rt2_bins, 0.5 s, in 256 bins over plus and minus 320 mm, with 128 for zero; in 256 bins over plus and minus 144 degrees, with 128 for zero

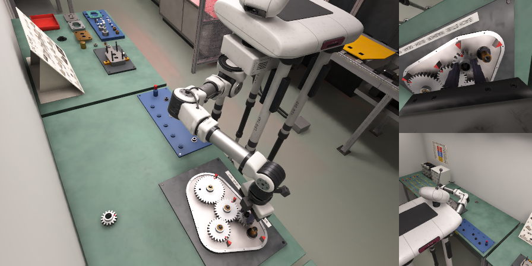R 498 495 62, 1 0 -100, 14 99 0, 28. Base. Camera 922 681 832, -45 -53 -72, -84 53 13

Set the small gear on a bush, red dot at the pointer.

0 128 128 123 128 128 128 253 128 128 128
